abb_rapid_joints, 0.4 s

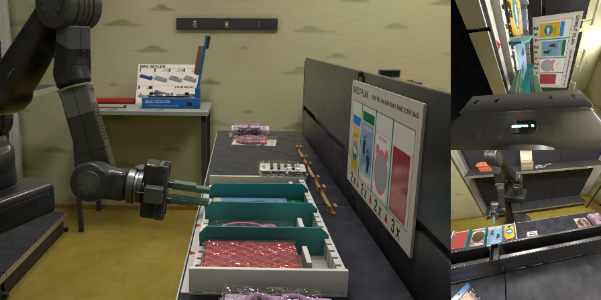R joints 97 60 102 -32 -67 100, 30 -642 39, 37 -92 -13, 5 -12 99, 14. Torso joints 479. Base. Camera -819 -1061 342, 89 39 -22, 40 -92 0
MoveAbsJ [97.5,59.7,101.8,-32.2,-66.9,99.8], vmax, fine, tool0;
g_MoveTo 14.4;
Set_torso [478.6];
Set_base [0.0,0.0,0.0];

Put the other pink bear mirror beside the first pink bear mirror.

MoveAbsJ [95.1,55.8,108.3,-29.2,-68.2,97.8], vmax, fine, tool0;
g_MoveTo 19.4;
Set_base [0.1,-0.1,0.0];
